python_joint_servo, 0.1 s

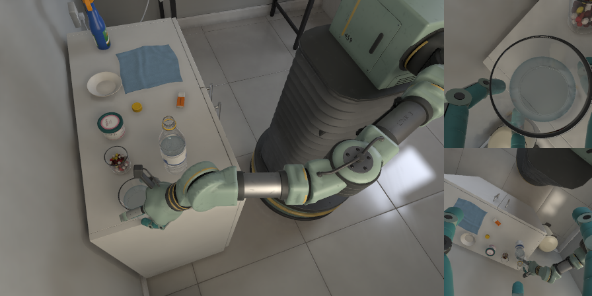R joints 160 4 -127 51 -95 164 56, 375 -77 1335, 0 0 -100, 0 100 0, 142, tips 0 -82 147, 71 41 147, -71 41 147. L joints 83 25 -86 44 -107 52 -106, 807 233 846, 63 -23 -74, -34 -94 1, 80, tips 0 88 144, 24 -14 147, -24 -14 147. Torso joints 255. Camera 725 486 1508, -22 -47 -86, -94 33 6
right.servo_j([2.787, 0.072, -2.223, 0.883, -1.667, 2.862, 0.973])
right.gripper.move(0.142)
right.move_thumb(0.000, -0.082, 0.147)
right.move_index(0.071, 0.041, 0.147)
right.move_middle(-0.071, 0.041, 0.147)
left.servo_j([1.455, 0.443, -1.494, 0.763, -1.865, 0.902, -1.856])
left.gripper.move(0.080)
left.move_thumb(0.000, 0.088, 0.144)
left.move_index(0.024, -0.014, 0.147)
left.move_middle(-0.024, -0.014, 0.147)
torso.move(0.255)

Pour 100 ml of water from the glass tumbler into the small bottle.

right.servo_j([2.787, 0.071, -2.224, 0.882, -1.667, 2.862, 0.972])
left.servo_j([1.455, 0.443, -1.494, 0.761, -1.864, 0.902, -1.858])
left.gripper.move(0.050)
left.move_thumb(0.000, 0.052, 0.153)
left.move_index(0.016, -0.010, 0.147)
left.move_middle(-0.016, -0.010, 0.147)
